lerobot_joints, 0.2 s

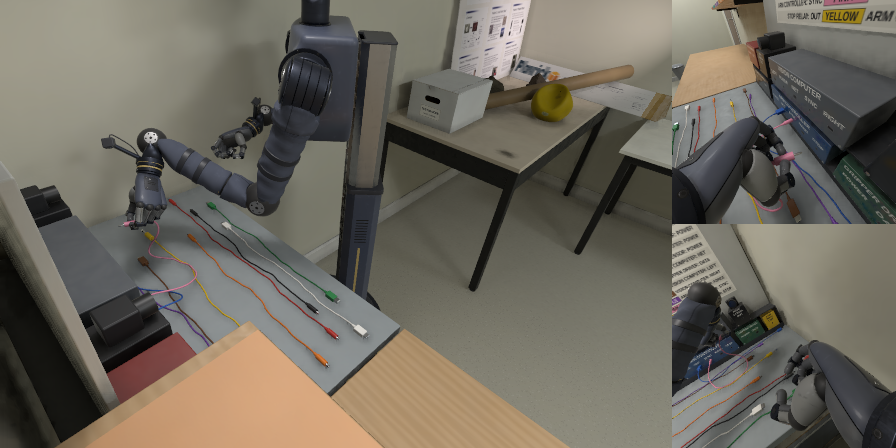R joints -34 7 4 132 62 -56 10, 319 -84 161, 0 87 -50, 100 1 0, 13, tips 17 27 107, 17 67 108, 6 43 74, -10 40 66, -21 39 59. L joints 16 -5 -12 101 -54 -116 120, 497 282 156, 43 27 -86, 54 -84 0, 1, tips 18 -35 106, 19 -56 108, 7 -45 64, -10 -43 57, -22 -42 52. Torso joints 762. Base. Camera 58 1108 786, -7 -80 -59, -100 4 6
{"right_j1.pos": -33.5, "right_j2.pos": 7.1, "right_j3.pos": 4.1, "right_j4.pos": 132.0, "right_j5.pos": 62.4, "right_j6.pos": -56.5, "right_j7.pos": 9.7, "right_grip.pos": 14, "right_thumb_x.pos": 16.8, "right_thumb_y.pos": 26.9, "right_thumb_z.pos": 106.7, "right_index_x.pos": 17.3, "right_index_y.pos": 67.3, "right_index_z.pos": 108.0, "right_middle_x.pos": 6.4, "right_middle_y.pos": 43.2, "right_middle_z.pos": 74.0, "right_ring_x.pos": -9.8, "right_ring_y.pos": 40.2, "right_ring_z.pos": 65.8, "right_little_x.pos": -21.0, "right_little_y.pos": 38.7, "right_little_z.pos": 59.3, "left_j1.pos": 16.1, "left_j2.pos": -4.9, "left_j3.pos": -11.8, "left_j4.pos": 100.5, "left_j5.pos": -53.8, "left_j6.pos": -115.6, "left_j7.pos": 120.4, "left_grip.pos": 1, "left_thumb_x.pos": 17.9, "left_thumb_y.pos": -34.6, "left_thumb_z.pos": 106.1, "left_index_x.pos": 18.6, "left_index_y.pos": -55.9, "left_index_z.pos": 107.8, "left_middle_x.pos": 6.5, "left_middle_y.pos": -44.8, "left_middle_z.pos": 63.6, "left_ring_x.pos": -10.0, "left_ring_y.pos": -42.6, "left_ring_z.pos": 57.0, "left_little_x.pos": -21.6, "left_little_y.pos": -41.6, "left_little_z.pos": 51.9, "t1.pos": 762.5, "forward.pos": 0.0, "left.pos": 0.0, "turn_left.pos": 0.0}

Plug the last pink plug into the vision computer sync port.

{"right_j1.pos": -33.5, "right_j2.pos": 7.1, "right_j3.pos": 4.1, "right_j4.pos": 132.1, "right_j5.pos": 62.4, "right_j6.pos": -56.5, "right_j7.pos": 9.8, "right_grip.pos": 14, "right_thumb_x.pos": 16.8, "right_thumb_y.pos": 26.9, "right_thumb_z.pos": 106.7, "right_index_x.pos": 17.7, "right_index_y.pos": 67.8, "right_index_z.pos": 108.1, "right_middle_x.pos": 6.4, "right_middle_y.pos": 43.8, "right_middle_z.pos": 73.5, "right_ring_x.pos": -9.8, "right_ring_y.pos": 40.1, "right_ring_z.pos": 65.8, "right_little_x.pos": -20.7, "right_little_y.pos": 38.7, "right_little_z.pos": 59.3, "left_j1.pos": 15.7, "left_j2.pos": -4.7, "left_j3.pos": -7.2, "left_j4.pos": 100.7, "left_j5.pos": -55.7, "left_j6.pos": -115.4, "left_j7.pos": 120.9, "left_grip.pos": 0, "left_thumb_x.pos": 19.0, "left_thumb_y.pos": -37.6, "left_thumb_z.pos": 105.2, "left_index_x.pos": 19.6, "left_index_y.pos": -52.9, "left_index_z.pos": 106.9, "left_middle_x.pos": 6.5, "left_middle_y.pos": -44.8, "left_middle_z.pos": 64.6, "left_ring_x.pos": -10.0, "left_ring_y.pos": -42.6, "left_ring_z.pos": 58.0, "left_little_x.pos": -21.2, "left_little_y.pos": -41.7, "left_little_z.pos": 52.0, "t1.pos": 761.8, "forward.pos": 0.0, "left.pos": 0.0, "turn_left.pos": 0.0}
